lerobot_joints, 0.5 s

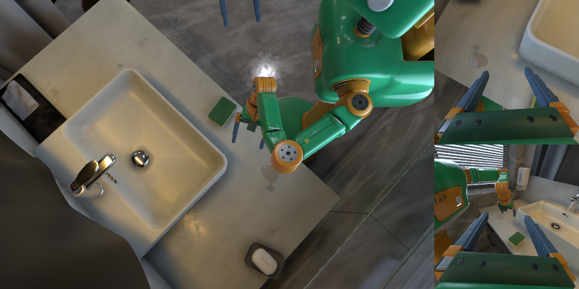R joints 49 48 -21 88 -44 90 -57, 347 -90 305, -14 97 -18, 99 14 -2, 80. L joints 94 42 -100 126 -103 110 160, 323 226 116, 13 49 -86, 97 -23 1, 80. Torso joints 777. Camera 414 422 1109, 1 -19 -98, -100 1 -1
{"right_j1.pos": 49.4, "right_j2.pos": 48.2, "right_j3.pos": -21.5, "right_j4.pos": 88.3, "right_j5.pos": -43.8, "right_j6.pos": 89.6, "right_j7.pos": -57.3, "right_grip.pos": 100, "left_j1.pos": 93.8, "left_j2.pos": 41.6, "left_j3.pos": -100.3, "left_j4.pos": 125.6, "left_j5.pos": -103.3, "left_j6.pos": 110.4, "left_j7.pos": 159.8, "left_grip.pos": 99, "t1.pos": 777.3}

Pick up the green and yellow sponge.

{"right_j1.pos": 49.4, "right_j2.pos": 48.3, "right_j3.pos": -21.4, "right_j4.pos": 88.4, "right_j5.pos": -43.7, "right_j6.pos": 89.6, "right_j7.pos": -57.3, "right_grip.pos": 100, "left_j1.pos": 96.4, "left_j2.pos": 14.5, "left_j3.pos": -106.8, "left_j4.pos": 104.3, "left_j5.pos": -102.5, "left_j6.pos": 98.3, "left_j7.pos": 149.4, "left_grip.pos": 99, "t1.pos": 776.8}
